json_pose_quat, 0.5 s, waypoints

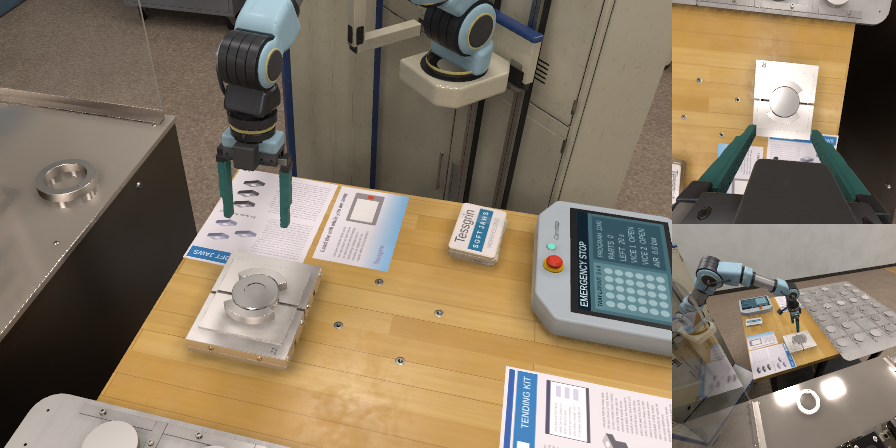R 423 -721 185, 10 -10 -99, -71 -71 0, 80. Camera 1144 -999 847, -64 37 -67, 51 86 -1
{"arm": {"position": [0.423, -0.721, 0.185], "rotation": [0.027, 0.921, -0.383, 0.064], "gripper": 0.080}}

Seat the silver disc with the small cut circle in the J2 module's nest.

{"arm": {"position": [0.423, -0.720, 0.187], "rotation": [0.026, 0.921, -0.383, 0.064]}}
